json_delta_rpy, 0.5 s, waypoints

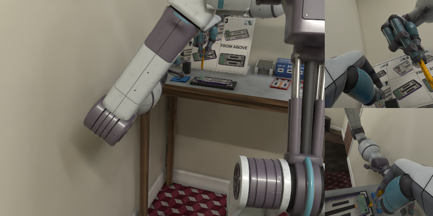R 639 250 943, -14 3 -99, -62 78 11, 0, tips 22 46 153, 25 67 155, 9 56 78. L 706 348 906, 88 -31 -36, -41 -10 -91, 0, tips 22 -45 154, 25 -71 155, 9 -55 93. Base. Camera -817 214 1254, 92 13 -37, 15 -99 3

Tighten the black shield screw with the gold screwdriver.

{"right": {"position": {"x": -2.3, "y": 1.7, "z": 0.0}, "rotation": {"roll": -0.6, "pitch": 0.1, "yaw": 47.7}, "thumb": {"thumb_x": 3.8, "thumb_y": 18.4, "thumb_z": -6.2}, "index": {"index_x": 3.2, "index_y": -17.7, "index_z": -7.0}, "middle": {"middle_x": 0.0, "middle_y": 0.0, "middle_z": 0.3}}, "left": {"position": {"x": -0.9, "y": -0.2, "z": -0.3}, "rotation": {"roll": 0.4, "pitch": 0.0, "yaw": 0.1}, "thumb": {"thumb_x": -0.2, "thumb_y": -0.1, "thumb_z": 0.0}, "index": {"index_x": -0.2, "index_y": 0.0, "index_z": 0.6}, "middle": {"middle_x": 0.0, "middle_y": 0.3, "middle_z": 0.1}}, "base": {"forward": -0.1, "left": -0.8, "turn_left": 0.0}}
